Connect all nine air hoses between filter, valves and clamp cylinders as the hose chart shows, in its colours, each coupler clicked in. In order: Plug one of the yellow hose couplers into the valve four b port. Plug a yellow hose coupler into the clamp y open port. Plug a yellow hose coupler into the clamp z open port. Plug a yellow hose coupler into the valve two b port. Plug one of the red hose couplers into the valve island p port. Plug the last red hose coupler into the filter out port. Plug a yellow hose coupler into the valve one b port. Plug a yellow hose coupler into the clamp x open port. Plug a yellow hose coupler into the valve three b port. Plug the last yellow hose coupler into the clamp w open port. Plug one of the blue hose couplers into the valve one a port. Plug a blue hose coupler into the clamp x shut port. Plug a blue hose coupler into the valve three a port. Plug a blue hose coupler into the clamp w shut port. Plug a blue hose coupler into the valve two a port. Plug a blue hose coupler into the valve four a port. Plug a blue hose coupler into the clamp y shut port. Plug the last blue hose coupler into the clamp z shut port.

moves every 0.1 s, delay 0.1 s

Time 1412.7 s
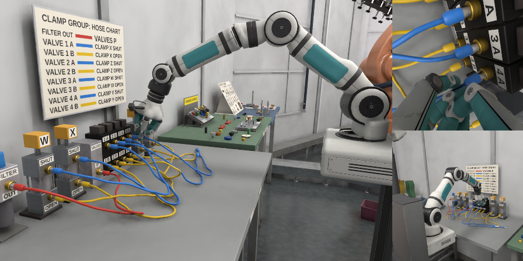C512 R448565519463593508502493600016t500493646i480506593m517523646r503513646l513504624e565471497

hold
Rt500495499r494506501
Rt500499498r494503500
Rr494497500
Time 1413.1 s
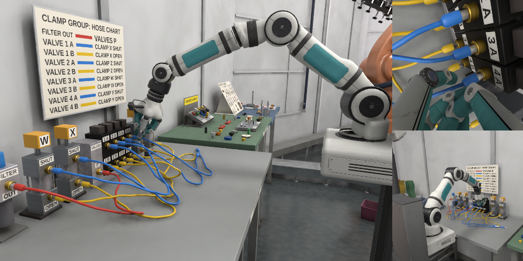C512 R447564519463592508502492600025t500486645i480506593m517523646r497519646l513504624e565471496

Rr495495500
Rt500500501r496495500
Rt500499502r498497500
Rt500498502
